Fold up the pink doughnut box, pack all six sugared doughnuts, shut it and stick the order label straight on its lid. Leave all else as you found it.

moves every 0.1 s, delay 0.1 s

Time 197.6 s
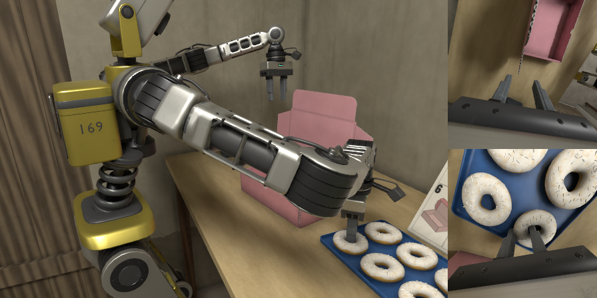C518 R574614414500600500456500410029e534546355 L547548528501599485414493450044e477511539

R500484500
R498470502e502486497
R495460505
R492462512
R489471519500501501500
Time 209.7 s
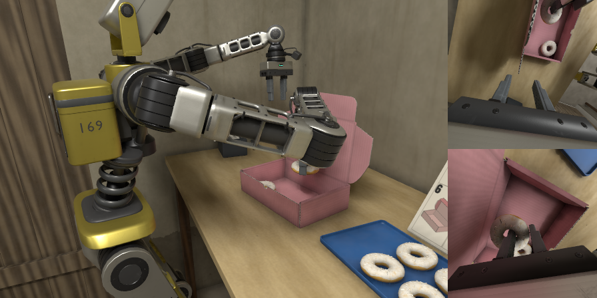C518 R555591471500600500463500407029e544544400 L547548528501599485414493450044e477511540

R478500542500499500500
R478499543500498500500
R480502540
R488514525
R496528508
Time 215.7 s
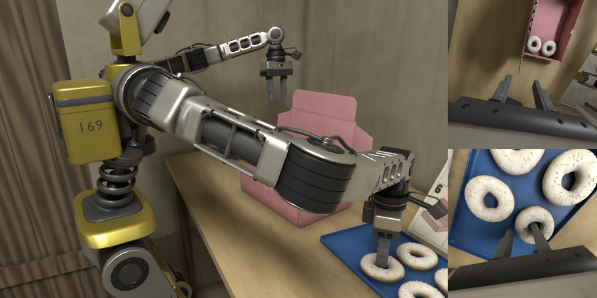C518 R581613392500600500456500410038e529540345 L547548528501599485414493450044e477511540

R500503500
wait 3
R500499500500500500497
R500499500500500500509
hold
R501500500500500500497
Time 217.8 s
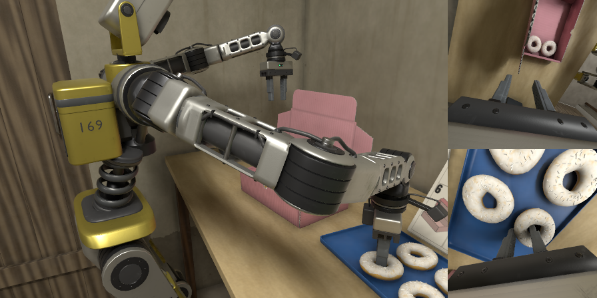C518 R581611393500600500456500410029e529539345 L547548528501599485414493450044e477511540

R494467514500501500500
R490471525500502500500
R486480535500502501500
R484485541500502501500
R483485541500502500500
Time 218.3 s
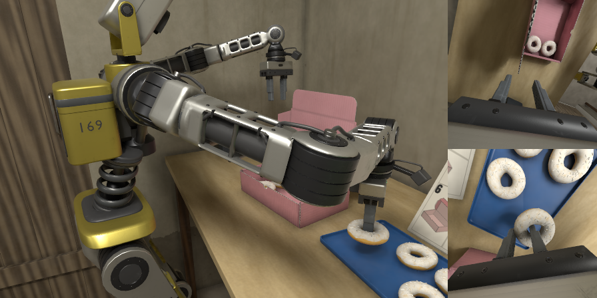C518 R576597407500600500453500412029e533538349 L547548528501599485414493450044e477511540

R484485540500502500500
R485485540500503500500
R484488540500503500500
R482491540500502500500
R479495539500502500500
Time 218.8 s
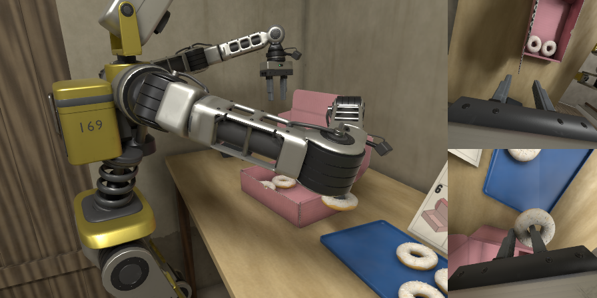C518 R568590429500600500449500414029e539541363 L547548528501599485414493450044e477511540

R477499538500502500500
R476501539500503500500
R477501540
R477501540500502500500
R476501538500503501500
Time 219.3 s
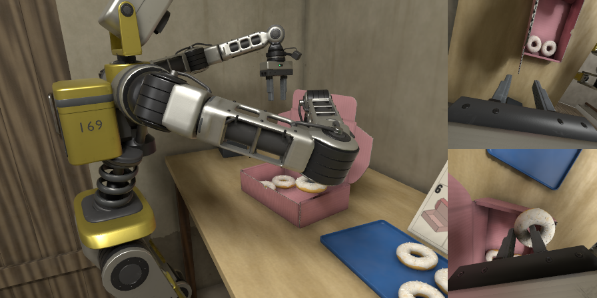C518 R556590451500600500446500416029e544545380 L547548528501599485414493450044e477511540

R476501538501503500500
R477501539501502500500
R477501540500502500500
R478503537500502500500
R486515523
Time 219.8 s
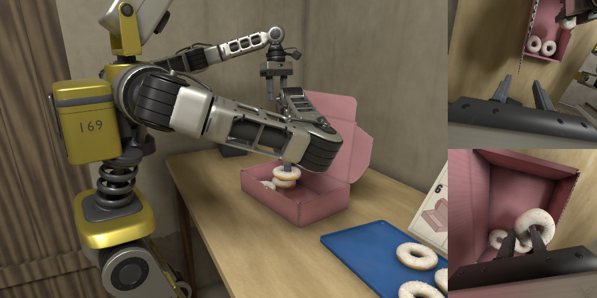C518 R545591472500600500442500419029e543547401 L547548528501599485414493450044e477511540

R494528507
R499536499
R500536498
R500530499
R500524500
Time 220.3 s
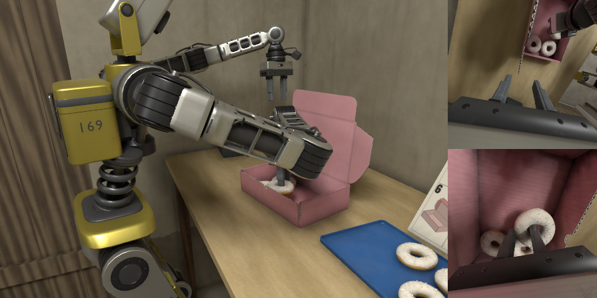C518 R543608473500600500441500419029e540554401 L547548528501599485414493450044e477511540

R501517501
R501511500
hold
R500501500500501500500
hold
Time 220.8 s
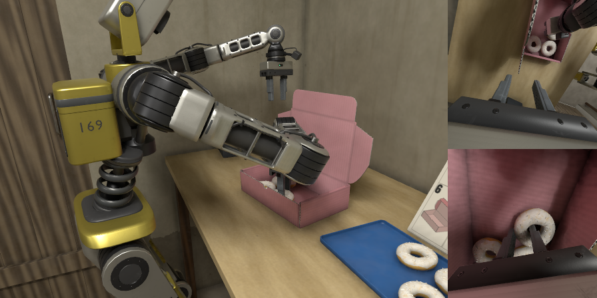C518 R544613474500600500441500419029e539556402 L547548528501599485414493450044e477511540

hold
R500500500500500500509
hold
hold
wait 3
R500492499
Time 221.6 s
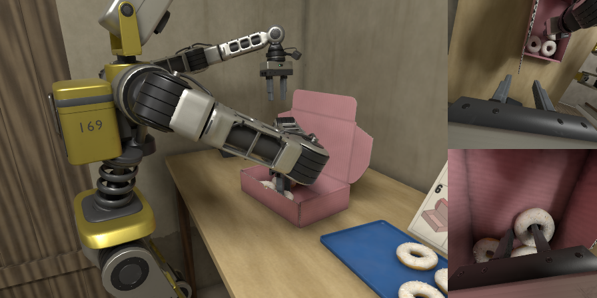C518 R544613474500600500441500419038e539556402 L547548528501599485414493450044e477511540

R499482499
R500468499
R502460497
R509465488500499500500
R515477477500498500500
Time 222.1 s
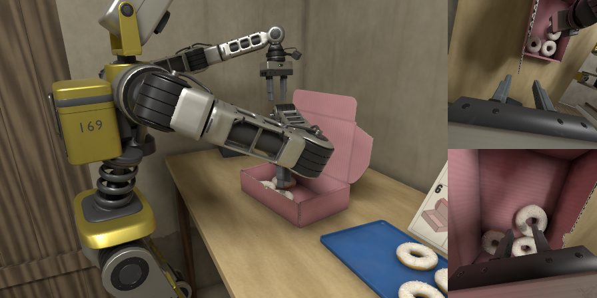C518 R544599472500600500441500419038e543549399 L547548528501599485414493450044e477511540

R522488468500497500500
R526495463499497500500
R528497461499497500500
R529497460500497501500
R529497460500497501500
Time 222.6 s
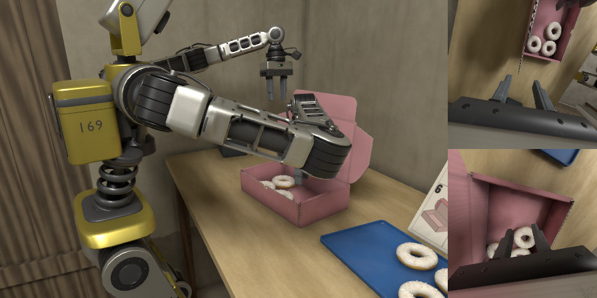C518 R556594454500600500445500416038e544545381 L547548528501599485414493450044e477511540

R529497461500497500500
R528496461500497500500
R528497461499497500500
R528499461499497500500
R528502461500498500500
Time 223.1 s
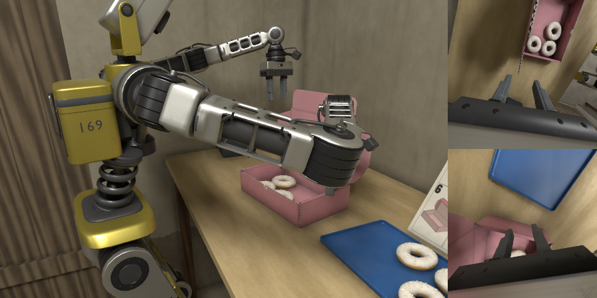C518 R571592432500600500450500413038e541540365 L547548528501599485414493450044e477511540

R527505460500498500500
R527507459
R528508460500499499500
R529508460500499499500
R528508461500498500500
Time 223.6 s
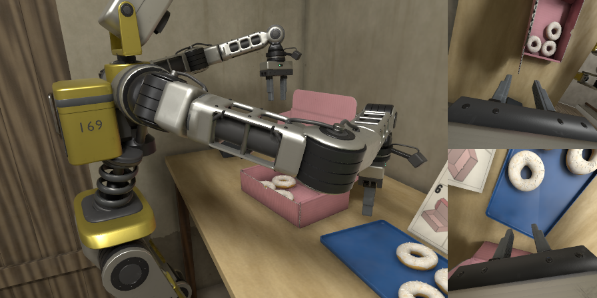C518 R585595410500600500453500412038e536538355 L547548528501599485414493450044e477511540

R527508461
R528508461500499500500
R526508463499499499500
R516513477499499499500
R506519492
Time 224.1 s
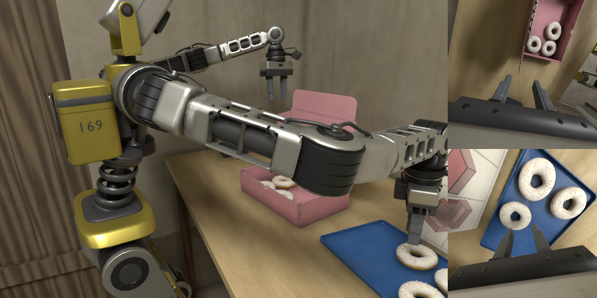C518 R598600389500600500455500411038e535538354 L547548528501599485414493450044e477511540

R500519500
R499515501
R499509501
hold
hold
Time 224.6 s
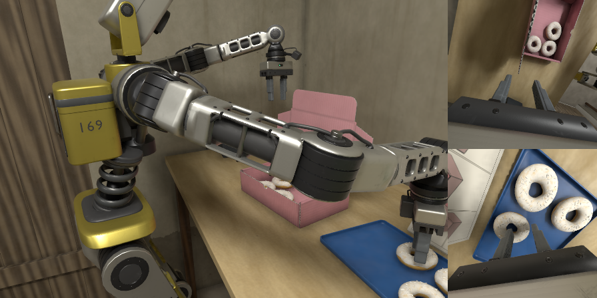C518 R598607388500600500455500410038e535540355 L547548528501599485414493450044e477511540

hold
R500506499
R499511499
R499513500
R500510501
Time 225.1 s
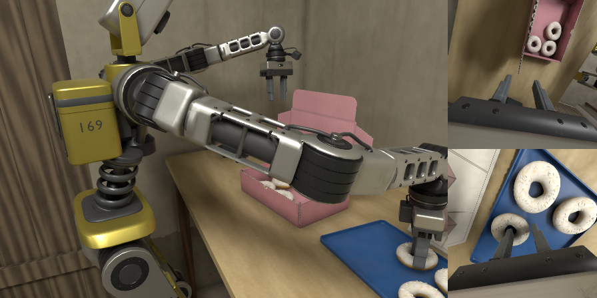C518 R598611388500600500455500411038e535542355 L547548528501599485414493450044e477511540

R500508501
R500506500
R500503500
hold
hold
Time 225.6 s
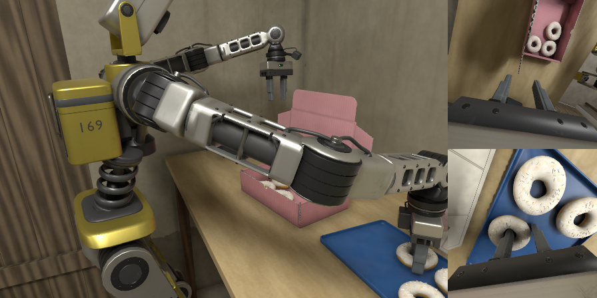C518 R598614389500600500455500410038e535543356 L547548528501599485414493450044e477511540

R500500500500500500497
R500500500500500500496
hold
R500500500500500500497
hold
R500500500500500500497
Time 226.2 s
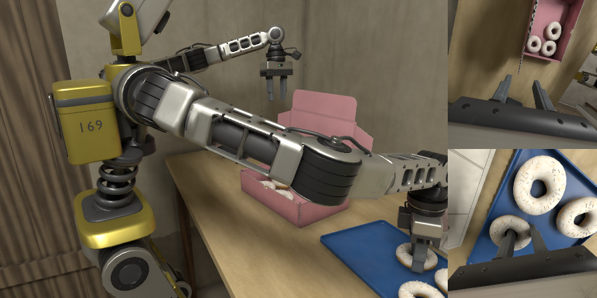C518 R598614389500600500455500410031e535543356 L547548528501599485414493450044e477511540

hold
R500500500500500500497
hold
hold
R500500500500500500496
R500500500500500500509
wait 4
R500493500
R500484501
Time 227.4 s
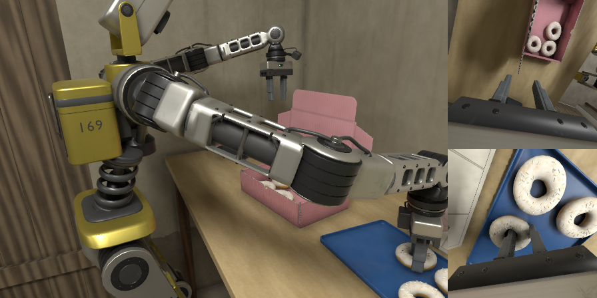C518 R598613389500600500456500410028e535542356 L547548528501599485414493450044e477511540

R496473506
R490467515
R482473525500498500500
R477483534500497501500
R474488538500496501500
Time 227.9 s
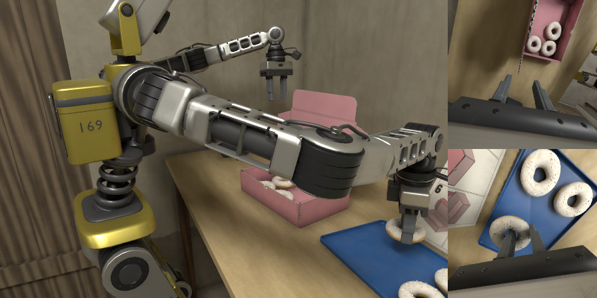C518 R591600399500600500457500409028e535538354 L547548528501599485414493450044e477511540

R474488538
R474488537501497500500
R473488537500496500500
R474488538500496500500
R475488538500497501500
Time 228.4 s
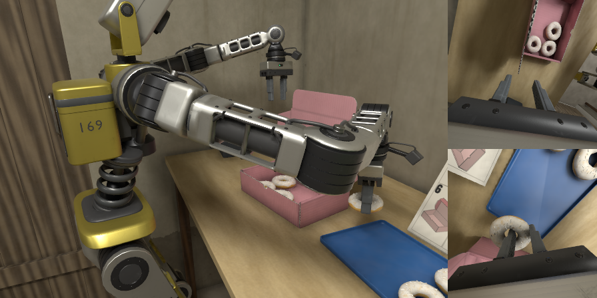C518 R578593420501600500463500407028e538539359 L547548528501599485414493450044e477511540

R476490539500497501500
R478494541500496500500
R481498542500495500500
R483499543501495500500
R483501544501495500500
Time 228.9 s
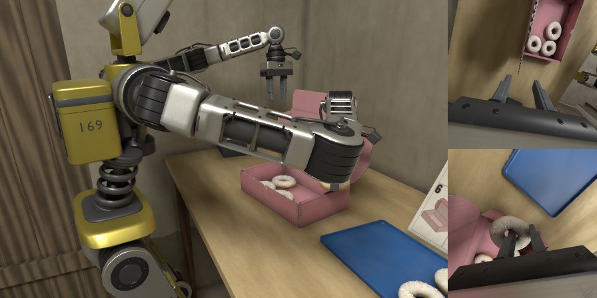C518 R568590442500600500471500404028e543542375 L547548528501599485414493450044e477511540

R482502544500495500500
R483502544500495500500
R483501544501495500500
R483501544501495500500
R484503541500495500500
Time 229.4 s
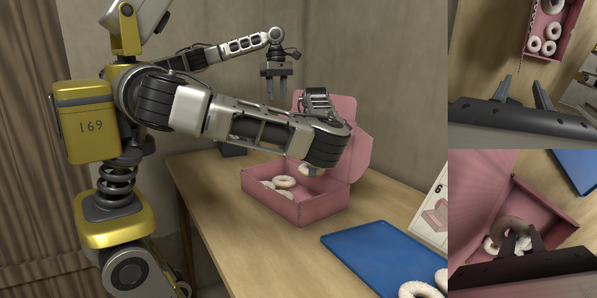C518 R560591466500600500480500402028e545543396 L547548528501599485414493450044e477511540

R490515526
R496529510
R499536500501500500500
R500535498
R500531499
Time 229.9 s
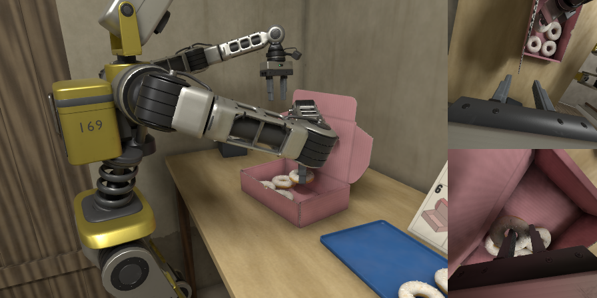C518 R557605473500600500482500402028e543549402 L547548528501599485414493450044e477511540

R501525500
R500517499
R500510499
R500504500
hold
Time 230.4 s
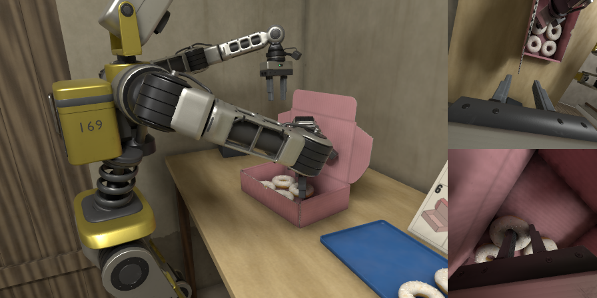C518 R557613473500600500482500402028e541552403 L547548528501599485414493450044e477511540

R500500500
hold
R500500500500500500515
R500500500500500500511
hold
hold
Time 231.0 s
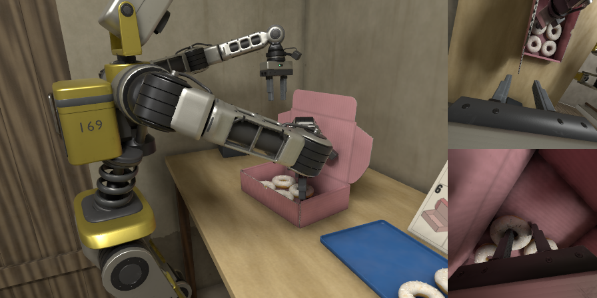C518 R557613473500600500482500402039e541552403 L547548528501599485414493450044e477511540

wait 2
R500492500
R501481500
R501466500
R502458498
R506465485500502500500
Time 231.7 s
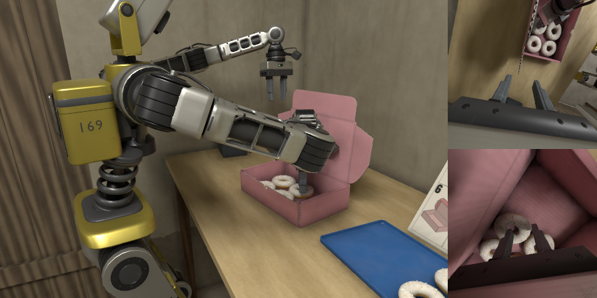C518 R558603473500600500482500402039e543547401 L547548528501599485414493450044e477511540

R510479471499505500500e506495473
R514490459499507500500
R516495454500508501500
R518496452500508501500
R518497452500508500500
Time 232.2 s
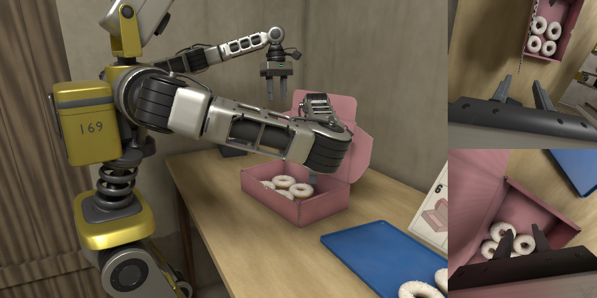C518 R563594454500600500472500404039e544544382 L547548528501599485414493450044e477511539

R518497453500508500500
R518497454499508500500
R520498455499507500500
R521500455500506500500
R523501455500505500500
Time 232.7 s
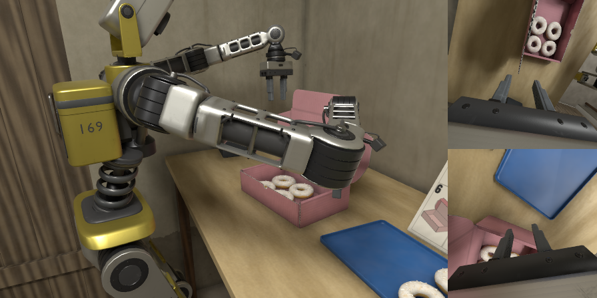C518 R573593429500600500459500409039e540540362 L547548528501599485414493450044e477511540

R523503454
R525505455500502500500
R526506456500502500500
R526507457500503500500
R526507457
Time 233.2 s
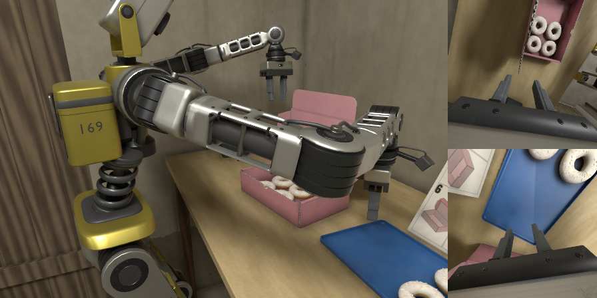C518 R585595404500600500454500411039e534537351 L547548528501599485414493450044e477511540

R526506457499502500500
R526505456499503500500
R526504457
R526504456500502499500
R526506456500502499500
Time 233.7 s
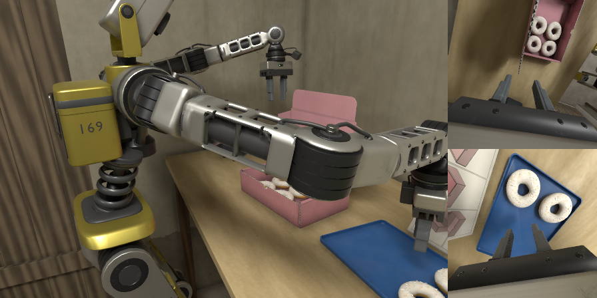C518 R597598380499600500450500413039e533536349 L547548528501599485414493450044e477511540

R525508459500502500500
R516513476
R506518492499501499500
R500518500
R499514501
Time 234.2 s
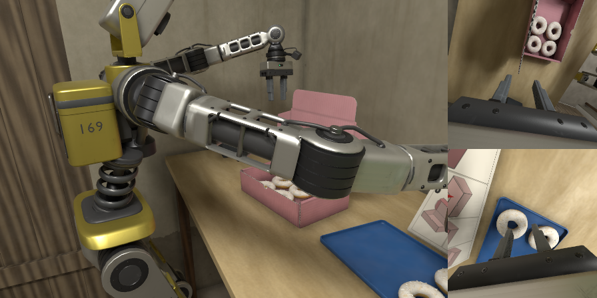C518 R605605366500600500448500415039e535539353 L547548528501599485414493450044e477511540

R499509501500500500500
hold
hold
hold
R500505500
R499511500
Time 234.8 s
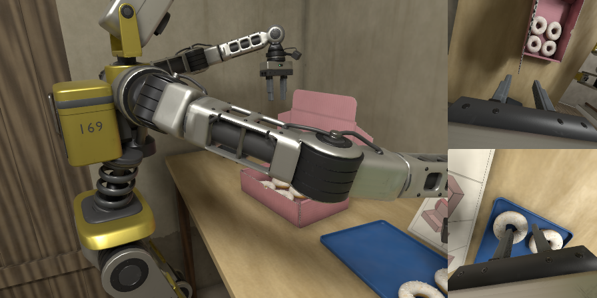C518 R605608366500600500448500415039e535540353 L547548528501599485414493450044e477511539

R499513500
R500510500
R500508500
R500506500
hold
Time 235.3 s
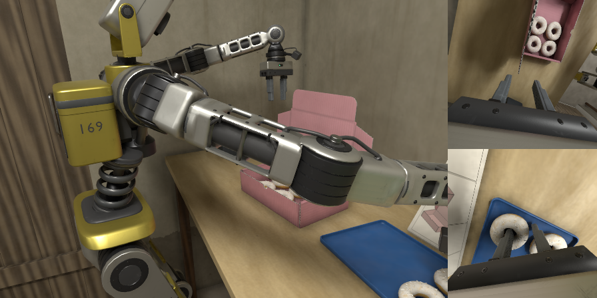C518 R605613366500600500448500415039e535542355 L547548528501599485414493450044e477511539

hold
hold
R500500500500500500497
R500500500500500500496
hold
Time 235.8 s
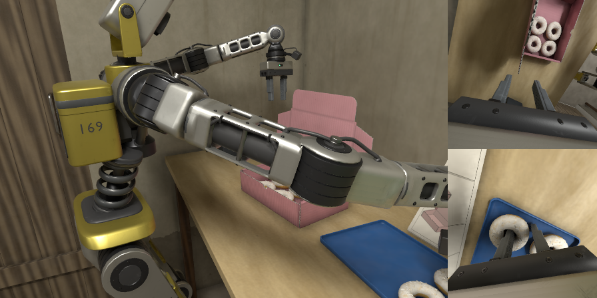C518 R605614366500600500448500415035e535542355 L547548528501599485414493450044e477511539

R500500500500500500497
hold
R500500500500500500497
hold
R500500500500500500497
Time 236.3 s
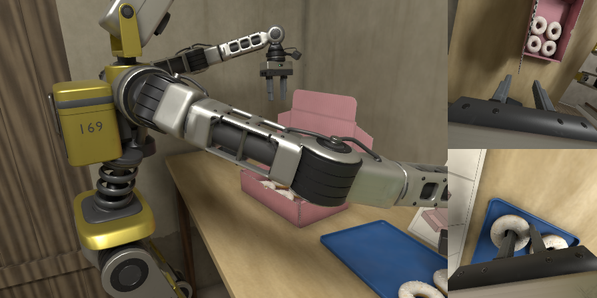C518 R605614366500600500448500415029e535542355 L547548528501599485414493450044e477511539

hold
hold
R500500500500500500496
R500500500500500500509
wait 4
R500493500
R499485502
R497474507
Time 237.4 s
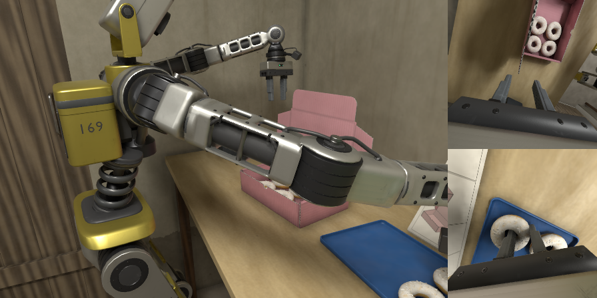C518 R604611367500600500448500415029e535541354 L547548528501599485414493450044e477511540

R493468514
R487474524500501500500
R481485532500502500500
R478492536500502501500
R478493537501502501500
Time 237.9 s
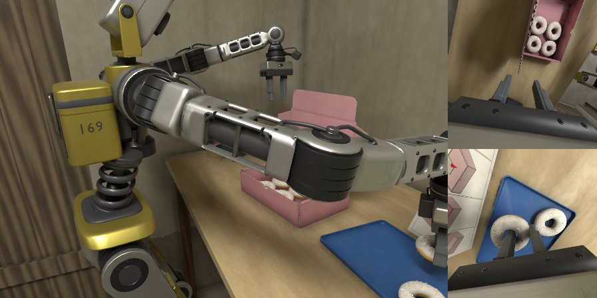C518 R597600380500600499446500416029e533537349 L547548528501599485414493450044e477511539

R478493538501502500500
R478492539500502500500
R479492539500502501500
R480492539501502501500
R479492539501503500500
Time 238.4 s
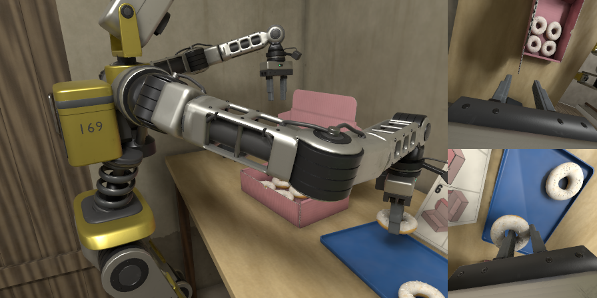C518 R587595401500600500443500418029e534538352 L547548528501599485414493450044e477511539

R478491540
R478491541500502500500
R479492541500502501500
R478492539500502501500
R478494538500503500500
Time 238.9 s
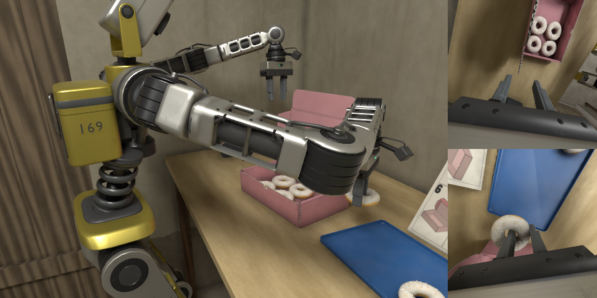C518 R576591423500600500439500421029e539540361 L547548528501599485414493450044e477511539

R481498539500505500500
R483502541500506500500
R484503543500507500500
R484502543500508500500
R485501542501508500500
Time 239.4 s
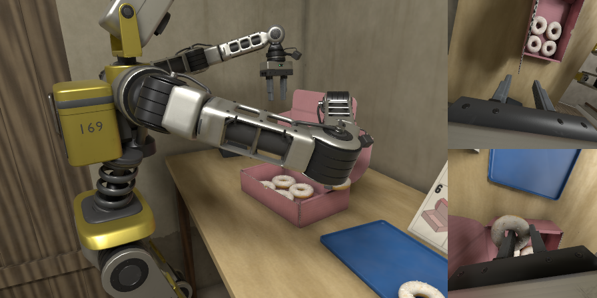C518 R568591446500600499430499428029e544544378 L547548528501599485414493450044e477511539

R486503539501507500500
R491515524
R497528509
R499536500
R500537498
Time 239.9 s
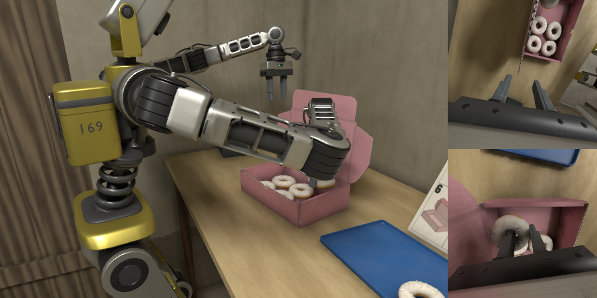C518 R564601457499600500426500433029e543549388 L547548528501599485414493450044e477511539

R500532499
R501525500500501499500
R501516500
R500509500500500500500
R500504500
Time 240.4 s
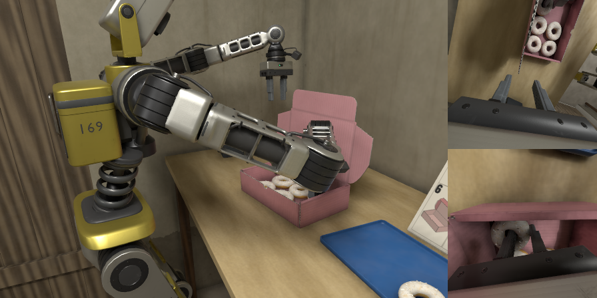C518 R564613456500600500425500433029e541553388 L547548528501599485414493450044e477511539

hold
hold
hold
R500500500500500500515
R500500500500500500510
hold
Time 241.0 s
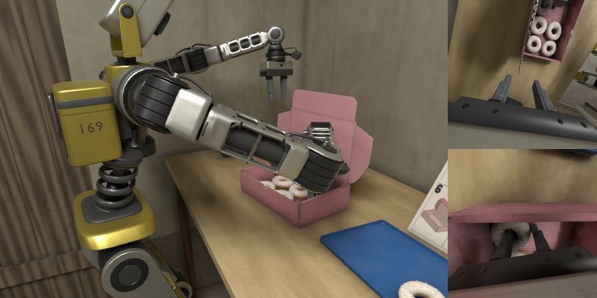C518 R564614456500600500426500433039e541554388 L547548528501599485414493450044e477511539

hold
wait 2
R499492500
R499482500
R501468501
R502460498
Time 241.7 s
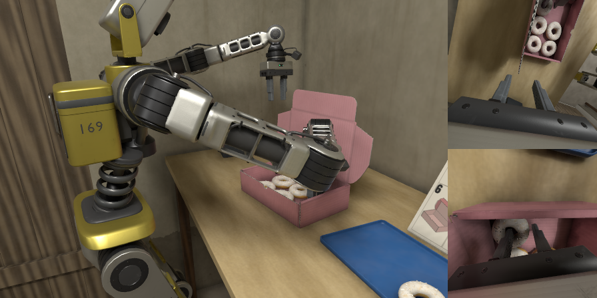C518 R564608456500600500426500433039e543551388 L547548528501599485414493450044e477511539

R503464486500496500500
R505475472500493500500
R508485461500490500500
R510492455499488500500
R510495452499487501500
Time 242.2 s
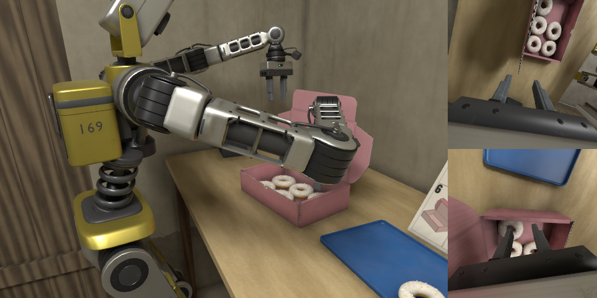C518 R566594444501600500434501425039e543544373 L547548528501599485414493450044e477511539

R509495451500488501500
R511498452500491500500
R514503455500495500500
R517506456500497500500
R519506456500497500500
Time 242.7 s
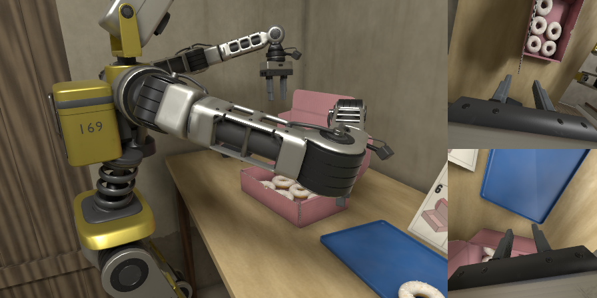C518 R571593418500600500447500415039e535539354 L547548528501599485414493450044e477511539

R518506456
R517506455499498500500
R518506455499497500500
R518506455500497500500
R517506455500498500500
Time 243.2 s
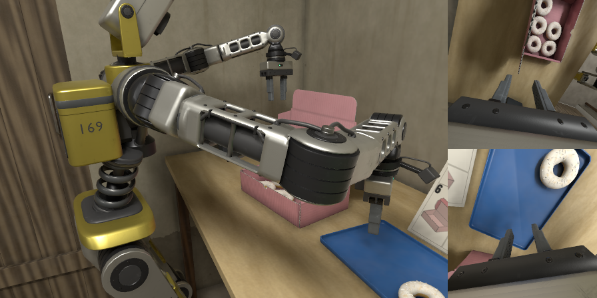C518 R580597394500600500452500412039e528535343 L547548528501599485414493450044e477511540

R517506454500498500500
R518507455500497500500
R517508458
R510513474
R504517491
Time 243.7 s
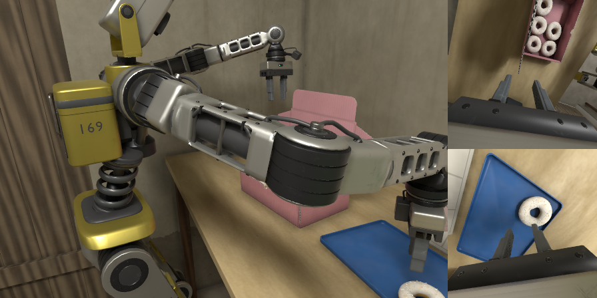C518 R588601370500600500455500411039e524533339 L547548528501599485414493450044e477511539

R500518500499499500500
R500515501
R500508501
hold
hold
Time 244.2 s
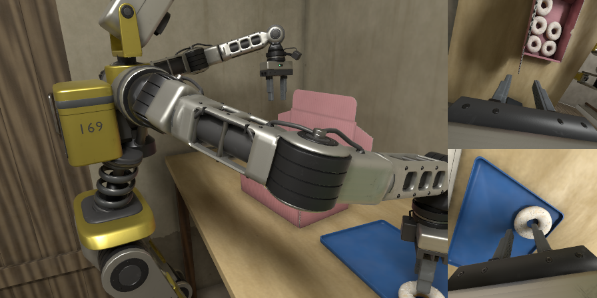C518 R588608370500600500456500410039e525535340 L547548528501599485414493450044e477511539

R500506499
R500512499
R500513500
R500510501
R500507500
